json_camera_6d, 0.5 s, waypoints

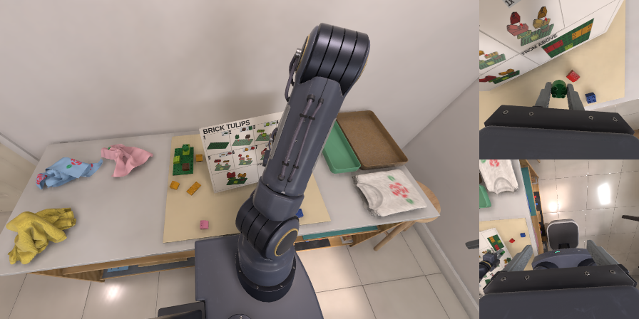R 396 187 293, 0 57 82, 14 81 -57, 110. L 144 60 810, 1 57 82, 97 21 -15, 30. Base. Head 82 55. Camera 832, 0 -57 -82
{"right": {"position": [0.396, 0.187, 0.293], "rotation": [0.990, -0.113, 0.080, 0.139, 0.812, -0.567], "gripper": 0.110}, "left": {"position": [0.144, 0.060, 0.810], "rotation": [0.259, -0.794, 0.550, 0.966, 0.207, -0.155], "gripper": 0.030}, "base": [0.000, 0.000, 0.000], "head": [1.430, 0.961]}

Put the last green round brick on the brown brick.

{"right": {"position": [0.396, 0.187, 0.293], "rotation": [0.990, -0.114, 0.079, 0.139, 0.811, -0.568], "gripper": 0.110}, "left": {"position": [-0.011, 0.042, 0.786], "rotation": [0.125, -0.815, 0.566, 0.992, 0.101, -0.074], "gripper": 0.000}, "base": [0.000, 0.000, 0.000], "head": [1.430, 0.961]}
